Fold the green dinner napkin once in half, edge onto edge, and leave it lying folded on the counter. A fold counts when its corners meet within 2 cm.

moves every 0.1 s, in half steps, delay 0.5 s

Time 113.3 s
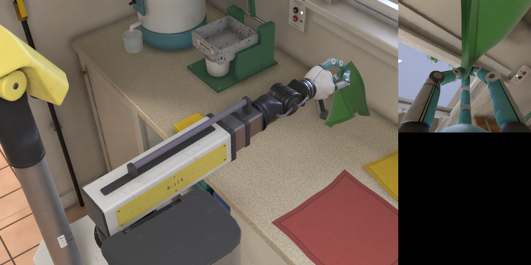C542 R592735569578515560439501579005t500492646i509508648m491508647e524726517

hold
hold
hold
hold
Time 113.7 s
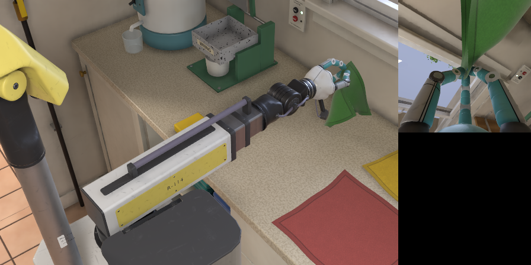C542 R592735569578515560439501579005t500492646i509508648m491508647e524726517

hold
hold
hold
hold
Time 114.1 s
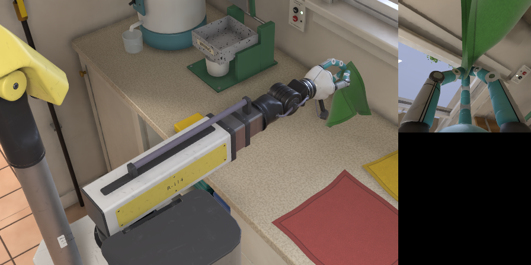C542 R592735569578515560439501579005t500492646i509508648m491508647e524726517

hold
hold
hold
hold
